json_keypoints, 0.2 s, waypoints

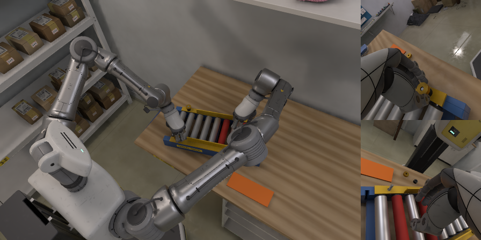R 665 -265 157, 0 0 -100, -94 34 0, 36, tips 14 24 134, 25 77 135, 7 76 135, -11 43 71. L 486 -12 95, 0 0 -100, 33 94 0, 18, tips 16 -33 134, 26 -67 135, 7 -67 135, -11 -47 60. Base. Camera 59 -505 1103, 41 43 -80, 59 -80 -12
{"right": {"points": [665.2, -264.3, 276.5, 691.3, -273.9, 156.5, 638.8, -255.1, 156.5], "thumb": [14.3, 24.5, 134.3], "index": [25.4, 76.5, 135.4], "middle": [7.2, 76.4, 134.8], "ring": [-10.7, 43.4, 71.0]}, "left": {"points": [485.8, -12.3, 215.0, 491.9, 6.3, 95.1, 479.2, -30.0, 95.0], "thumb": [15.6, -32.7, 133.8], "index": [25.9, -67.4, 135.3], "middle": [7.4, -67.2, 135.2], "ring": [-10.7, -46.9, 60.3]}, "base": [0.0, 0.0, 0.000]}

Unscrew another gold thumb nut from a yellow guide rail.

{"right": {"points": [665.5, -264.8, 276.4, 691.7, -274.2, 156.4, 639.0, -255.4, 156.5], "thumb": [14.4, 23.9, 134.2], "index": [25.5, 77.0, 135.4], "middle": [7.2, 75.5, 134.8], "ring": [-10.7, 43.2, 70.3]}, "left": {"points": [485.1, -13.3, 213.4, 484.5, -1.0, 93.4, 484.6, -24.9, 93.3], "thumb": [18.6, -61.6, 122.0], "index": [23.6, -52.1, 130.2], "middle": [5.8, -53.7, 128.6], "ring": [-10.6, -47.0, 60.3]}, "base": [0.1, 0.0, 0.000]}
